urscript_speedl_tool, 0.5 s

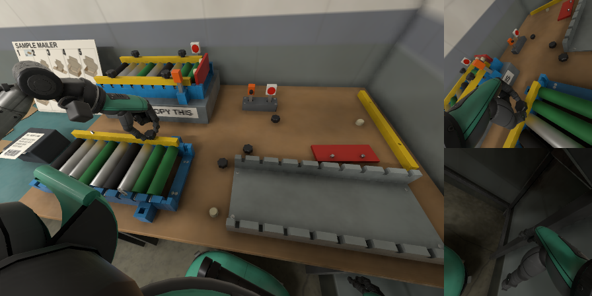R 327 647 -60, 0 100 0, 40 0 92, 96, tips 15 -12 123, 21 106 124, 4 106 125, -13 107 122, -28 104 102. L -228 307 319, 0 100 1, -71 0 -71, 11, tips 16 -28 124, 16 -65 126, 6 -43 66, -10 -40 58, -21 -40 53. Base. Head 24 42. Camera 1250, -5 77 63, 100 7 0

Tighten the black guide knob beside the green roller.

speedl(in_tool([0.000, 0.000, 0.000, 0.00, 0.00, 0.00]), a=5) # right
rq_move(0) # right
set_thumb([0.000, 0.000, 0.000]) # right
set_index([0.000, 0.000, 0.000]) # right
set_middle([0.000, 0.000, 0.000]) # right
set_ring([0.000, 0.000, 0.000]) # right
set_little([0.000, 0.000, 0.000]) # right
speedl(in_tool([0.000, 0.001, 0.001, -0.01, -0.01, 0.42]), a=5) # left
rq_move(255) # left
set_thumb([0.000, 0.000, 0.000]) # left
set_index([0.000, 0.000, 0.000]) # left
set_middle([0.000, -0.004, -0.004]) # left
set_ring([0.000, -0.004, -0.003]) # left
set_little([-0.001, -0.002, -0.002]) # left
set_base([0.000, 0.000, 0.000])
set_head([0.00, 0.00])
